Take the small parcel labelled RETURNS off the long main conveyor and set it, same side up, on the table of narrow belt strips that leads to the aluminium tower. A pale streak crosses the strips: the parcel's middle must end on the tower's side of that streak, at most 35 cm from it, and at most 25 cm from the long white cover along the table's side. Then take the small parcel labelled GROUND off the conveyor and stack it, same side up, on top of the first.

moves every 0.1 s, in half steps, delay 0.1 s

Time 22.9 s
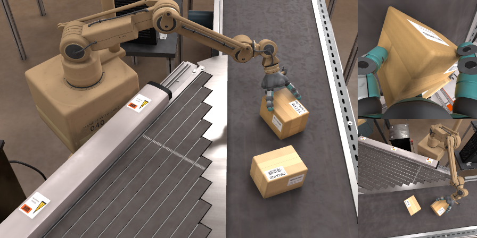C548 R602835580527581448536441428123t500438622i566538621m433539620e489750605

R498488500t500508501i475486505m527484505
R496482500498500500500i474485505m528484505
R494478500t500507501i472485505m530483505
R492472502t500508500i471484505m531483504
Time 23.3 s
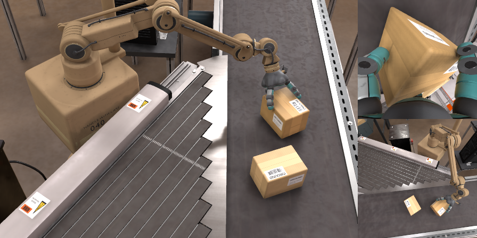C548 R601831580527581448537441428121t500440623i566538621m434538620e488747605

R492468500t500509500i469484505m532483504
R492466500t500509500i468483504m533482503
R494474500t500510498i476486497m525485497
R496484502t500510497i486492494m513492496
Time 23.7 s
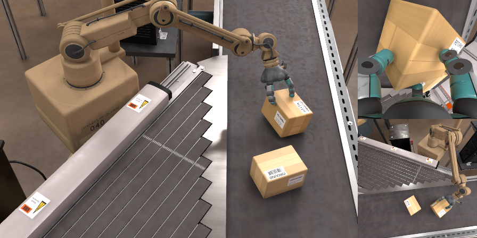C548 R600826580527581448537441428073t500448623i537522625m461523624e486742605

R498492500t500527491i477487484m524486486
Rt500529492i482490488m517488491
Rt500521495i493495495m508493496
Rt500508499i500499500m501497500
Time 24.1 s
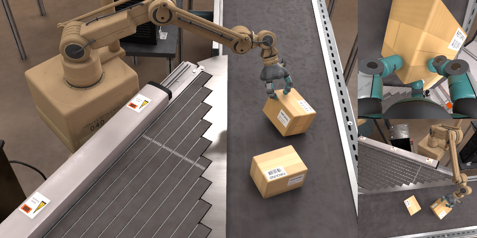C548 R599824581527581448536441428041t500467619i524514616m472516619e485741605

Rt500497500i502501501m499500500
Rt500492501i503502502m498501501
R504502498m498501500
R502500498t500494500i503502501m498501500
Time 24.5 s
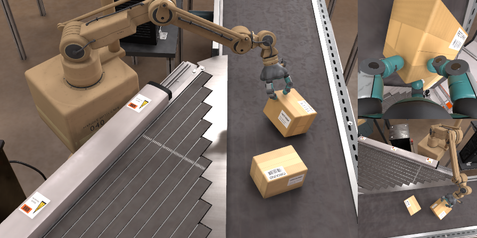C548 R600824581527581447536441428048t500462620i526515618m470518620e486741605

Rt500496500i503502501
R500498500t500495500i504502501m497502500
Rt500493500i509505501m492505500
R500498500t500491500i513507501m488507499
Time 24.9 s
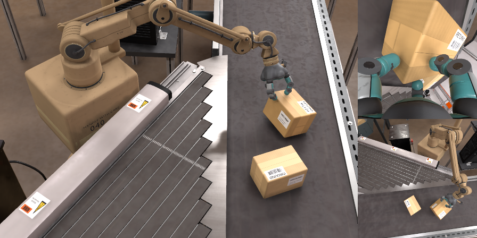C548 R600824580527581447537441428058t500456620i530517619m466520620e486741605

Rt500490500i514508501m486508499
Rt500489500i514508501
Rt500488500i513508500m491505500
Rt500488500i512507500m491505501
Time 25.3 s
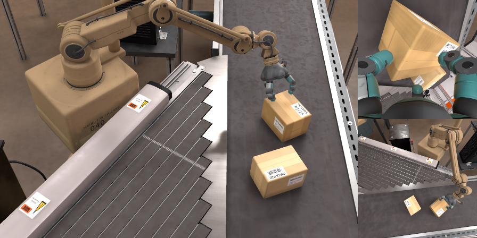C548 R600824581527581447537441428088t500443620i545526620m453527619e486741605

Rt500488499i512507499m490506500
Rt500489500i512507500m490506500
Rt500489500i511507500m490506500
Rt500489500i511506500m489506500
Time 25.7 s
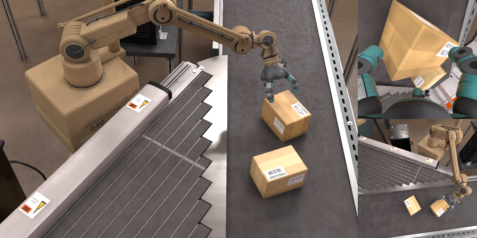C548 R600824581527581447537441428120t500427620i560535620m440535620e486741605

Rt500489499i511506500m489506500
Rt500489496i510506498m490506498
Rt500489494i509505496m491505496
Rt500489493i508505494m491505494
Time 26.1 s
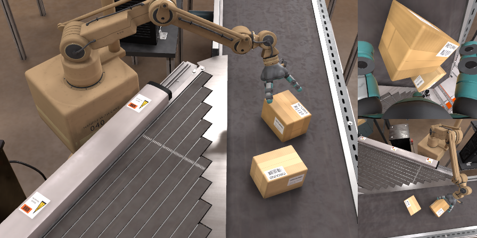C548 R600824581527581447537441428133t500414616i572541619m428541618e486741605

hold
Rt500497498
hold
Rt500501501
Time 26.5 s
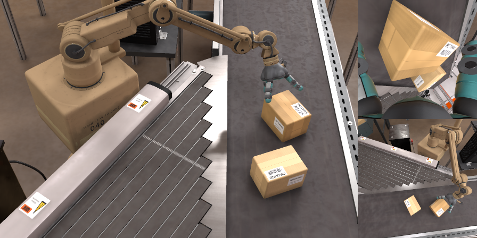C548 R600824581527581447537441428133t500409613i574543617m423544614e486741605

R500502500
R506516496
R514530491
R515538487
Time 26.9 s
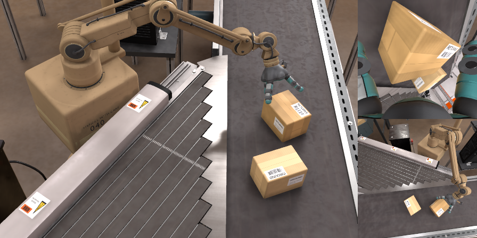C548 R601827580527581447537441428133t500409613i575543616m423545614e487745605

R511538487
R506530490
R504520494
R502510496
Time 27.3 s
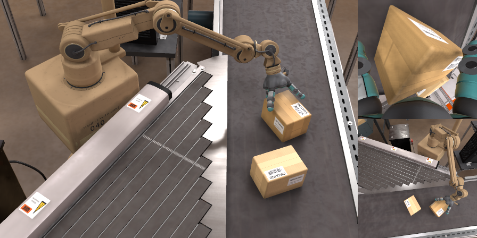C548 R603834577527581447537441428133t500409614i575543616m423545614e489751604

hold
hold
hold
Rt500504502i491495503m503498502
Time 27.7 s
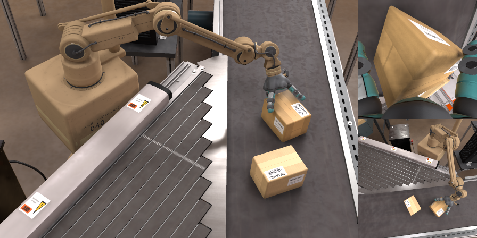C548 R603835577527581447537441428133t500409614i575543616m423545614e489751604

R498500502500502500500t500507504i488493503m506497504
Rt500510506i486492503m508495506
Rt500511504i496498501m509495504
Rt500512503i502501501m509495503
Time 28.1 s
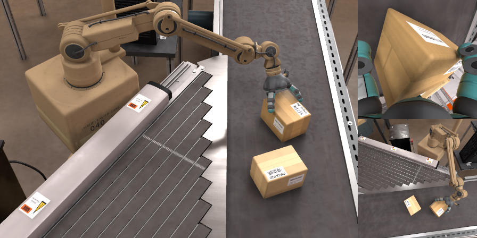C548 R603835577526581447536441428133t500419619i565538619m428542618e489752604

Rt500511500m499501499
R500498500t500510500
Ri498499501m501499501
Rt500503501i489494503m515492505
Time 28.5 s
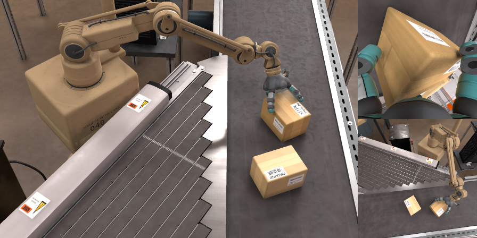C548 R603835577526581447536441428131t500432620i568539620m429541618e489752604

Rt500511502i478487504m526485506
Rt500519502i468481502m536479504
Rt500519500i466480501m537479502
Rt500516500
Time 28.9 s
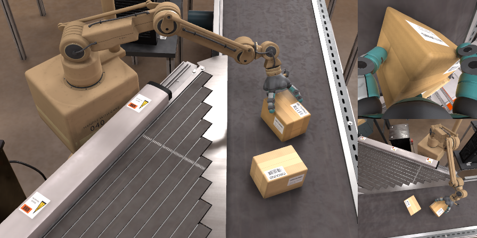C548 R603835577526581447536441428121t500438621i564537620m433539619e489752604

Rm536479502
hold
hold
hold
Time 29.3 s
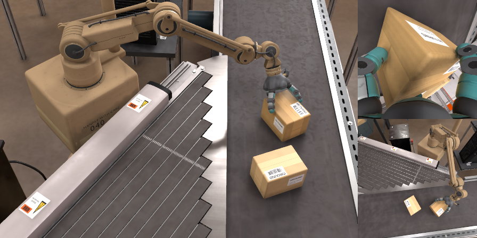C548 R603835577526581447536441428121t500439621i564537620m433539619e489752604

hold
hold
R500498500
R500494500
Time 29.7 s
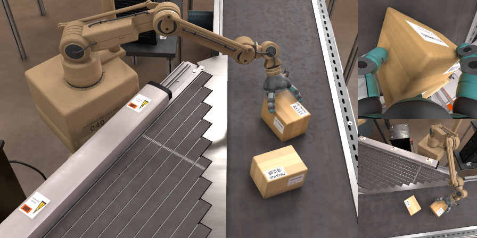C548 R603835577526581448536441428121t500439621i564537621m433539619e489752604

R500492500
R498488500i467482501m536480502
R496482500i467482501m536480502
R494478500i467482501m536480502
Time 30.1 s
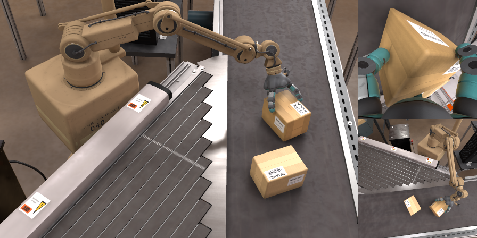C548 R603833577526581448536441428118t500442622i564537621m433539619e489750604

R494474502t500510500i467482501m536481502
R492470502i467483501m536481502
R490466500i466483501m536481502
R492468500i466483501m537481502
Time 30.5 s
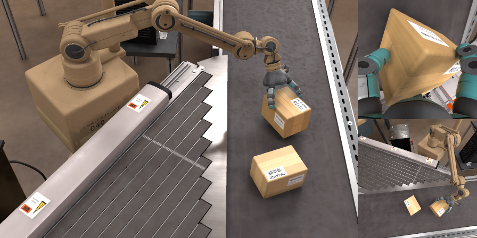C548 R602827577526581448536441428118t500442622i564537621m433539619e487745604

R494478500i466483501m537481502
Ri466484501m537482502
Ri466484501m537482502
Ri466484500m537482501
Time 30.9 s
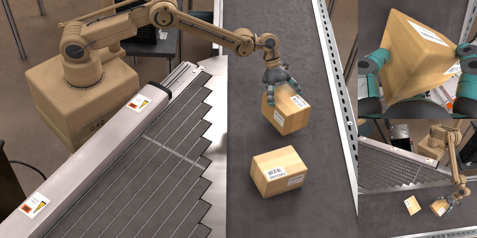C548 R601825577526581448536441428118t500442622i564537621m433539619e486743604

R500498500t500508500i474488503m528487504
Rt500503500i491496502m509496503
R498496500t500499500i500500501m499500500
R498494500
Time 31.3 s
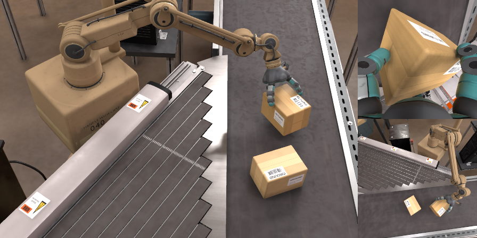C548 R601825577526581447536441428122t500442622i566538620m431540618e487743604

Rt500499500i500500501m500500501
R498494502t500499501m500500501
Rt500488500i504503499m497502500
Rt500481499i508504496m495503498
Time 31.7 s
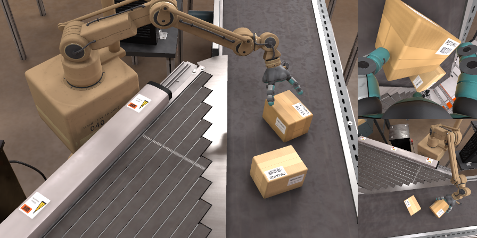C548 R601824578526581447536441428129t500435623i568539620m429541619e486743604

R500498500t500479496i510506494m493504496
Rt500483493i511506492m492504494
Rt500486492i511506491m491505492
Ri507504494m494503495
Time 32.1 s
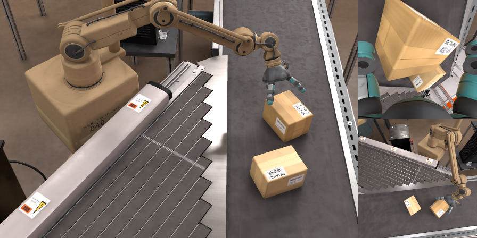C548 R601824578526581447536441428133t500415617i578545614m422545614e486743604

Ri503502497m497502497
Ri501500500m500500499
Ri499499501m501499501
Ri498499502m502499502
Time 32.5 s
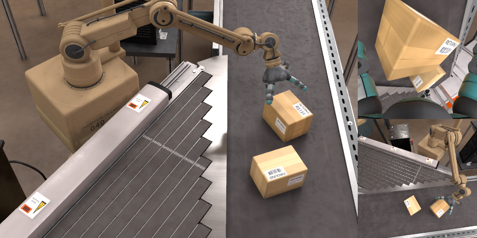C548 R601824578526581447536441428133t500410614i581547611m420546612e486743604

Ri497498503
Ri498499502
R502502500
R508516500500498500500
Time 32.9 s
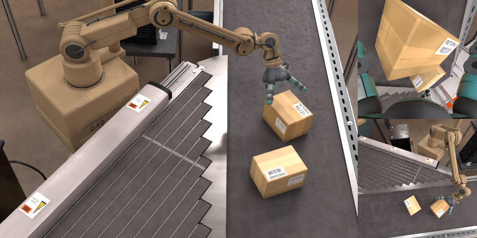C548 R601824578526581447536441428133t500410614i579546613m421545613e486743604

R514532499
R514540499500498500500
R510538498
R504530498500498500500
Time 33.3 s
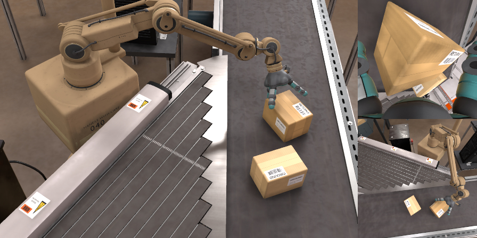C548 R604833577527581447537441428133t500410614i578545614m422545613e489751604

R502520498
R500510498
hold
hold
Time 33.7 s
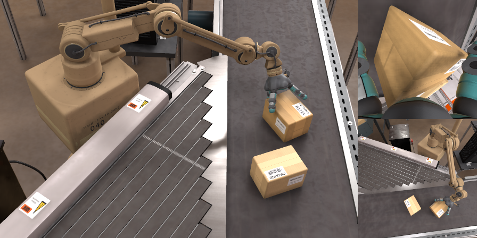C548 R604835577527581448538441429133t500410614i578545614m422545613e490753604

Ri497499501m501499500
Rt500504503i488493506m504498503
R500500502t500507505i486492506m507496505
Rt500510506i490494504m508495506
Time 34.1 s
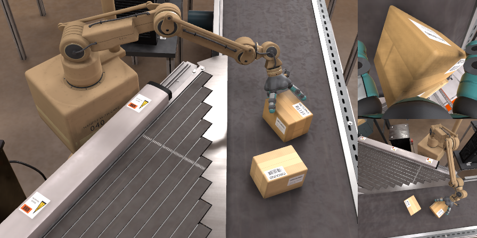C548 R604835577527581448538441429133t500413616i570540618m424544615e490753604

Rt500511504i493496501m510494504
Rt500512502i499500501m511494503
Rt500512500m499500500
R498498500t500511499
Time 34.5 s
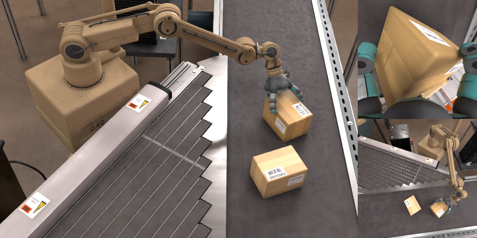C548 R604835577527581448538441429133t500429620i569540619m429541618e490753604

Rt500504500i495497502m505497502
Rt500503502i485491504m517490505
Rt500510503i474485504m528484505
Rt500518503i465480503m535480503
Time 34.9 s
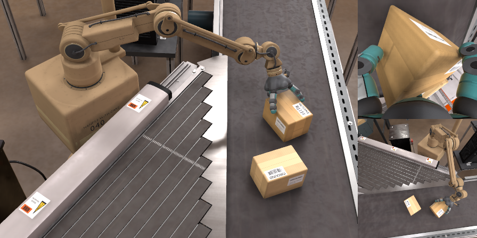C548 R604835577527581448538441429126t500434621i567538619m433539620e490753604

Rt500517502m534480503
hold
Rt500512500i466481502m534481502
hold
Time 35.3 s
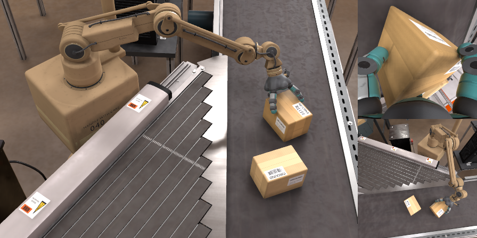C548 R604835577527581448538441428121t500439623i566538620m434538620e490753603

R500500500498502498500
hold
hold
hold
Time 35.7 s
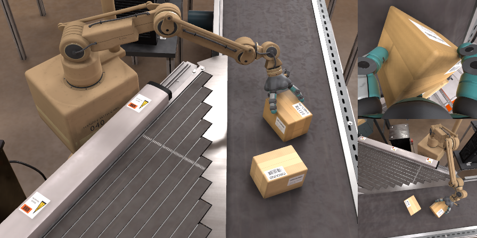C548 R604835577527581448537441428121t500439623i566538620m434538620e490753603

R500496500i466481502m534481502
R500494500i466481502m534481502
R498490500i466481502m534482502
R498486500i466481502m534482502
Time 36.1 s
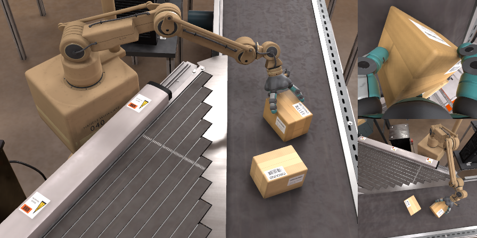C548 R604834577527581448537441428119t500442623i566538620m434538620e489752604

R496482500i466482502m534482502
R496480502i466482502m534482502
R494474502i466482502m534482502
R492468502i466482502m534482502
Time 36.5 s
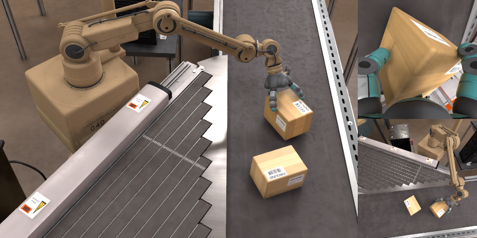C548 R604831577527581448537441428119t500442623i566538620m434538620e489749604

R490466500i466482502m534483502
R490468500i466483502m534483502
R494480500i466483502m534483502
Ri465483502m535483502
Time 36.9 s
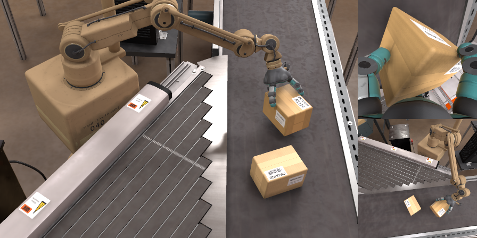C548 R602825577527581448537441428119t500442623i566538620m434538620e487744604

Ri465483502m535483502
Ri465483502m535484502
R496494500i465484502m535484502
R484490493498498500500i465484502m535484502
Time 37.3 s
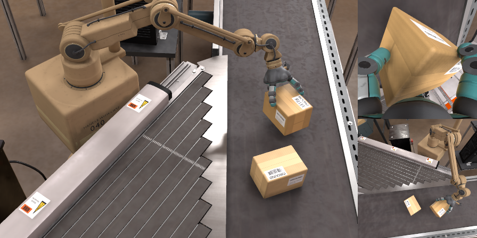C548 R602825577527581448537441428119t500442623i566538620m434538620e487744604

R467486482i465484502m535484502
R450482470496498498500i465484502m535484502
R440482463496496496500i465484502m536485502
R428482457494494496500t500508500i464484502m536485502
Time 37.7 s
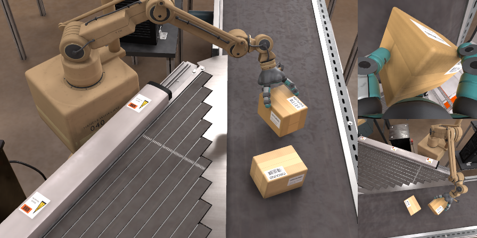C548 R591822570530579447538439431119t500442623i566538620m434538620e482733601

R417482450492494496500i464485502m536485502
R409484442490494494500i464485502m536485502
R407486440488492493500i464485502m536485502
R405488439488492493500i464485502m536485502
